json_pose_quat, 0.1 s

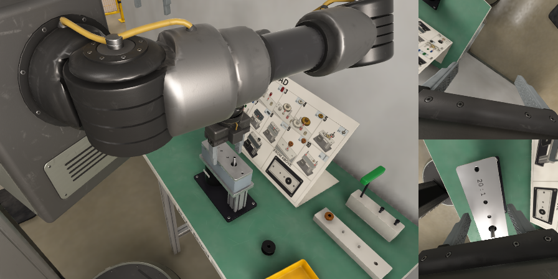R 391 -207 990, 0 0 -100, 91 -41 0, 72. L 582 188 1256, 0 0 -100, 0 100 0, 110. Base. Camera -92 -473 1554, 61 41 -68, 55 -83 0
{"right": {"position": [0.391, -0.207, 0.990], "rotation": [0.001, -0.839, -0.544, 0.001], "gripper": 0.072}, "left": {"position": [0.582, 0.188, 1.256], "rotation": [0.000, 0.000, -1.000, 0.000], "gripper": 0.110}, "base": [0.000, 0.000, 0.000]}

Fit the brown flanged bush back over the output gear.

{"right": {"position": [0.391, -0.207, 1.006]}}
